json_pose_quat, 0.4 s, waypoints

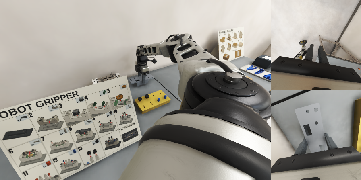R 421 -618 47, 0 0 -100, -85 52 0, 55. L 379 500 233, -1 0 -100, 92 -40 -1, 18. Base. Head -55 41. Camera 88 -69 503, 43 -61 -66, -82 -57 0
{"right": {"position": [0.421, -0.618, 0.047], "rotation": [0.000, -0.488, 0.873, -0.003], "gripper": 0.055}, "left": {"position": [0.379, 0.500, 0.233], "rotation": [0.002, -0.836, -0.549, 0.002], "gripper": 0.018}, "base": [0.000, 0.000, 0.000], "head": [-0.959, 0.721]}

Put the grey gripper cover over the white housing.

{"right": {"position": [0.452, -0.578, 0.130], "rotation": [-0.001, -0.488, 0.873, -0.002], "gripper": 0.045}, "left": {"rotation": [0.003, -0.836, -0.549, 0.010]}}
